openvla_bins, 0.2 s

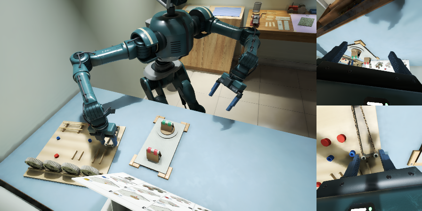R -229 172 827, 9 72 69, 98 7 -19, 52. L 290 -22 835, -43 80 41, 46 59 -67, 110. Base. Camera 712, -9 -72 -69

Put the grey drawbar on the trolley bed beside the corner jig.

128 130 131 128 128 128 121 128 128 128 128 128 128 255 128 128 128
